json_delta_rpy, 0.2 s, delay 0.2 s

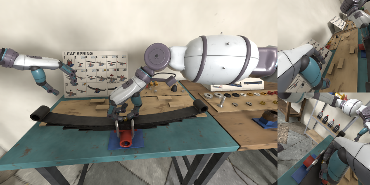R 574 29 94, -2 7 -100, -25 97 7, 3, tips 24 39 133, 27 72 136, 9 54 90. L 718 298 169, 17 -20 -97, -63 73 -26, 57, tips 21 -19 153, 30 -97 155, 6 -96 155. Base. Head -4 31. Camera 270 -6 395, 85 -6 -52, -7 -100 0

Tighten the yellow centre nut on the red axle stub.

{"right": {"position": {"x": 0.0, "y": -0.4, "z": 0.2}, "rotation": {"roll": 0.0, "pitch": 0.0, "yaw": -3.8}, "grip": 0.00}}
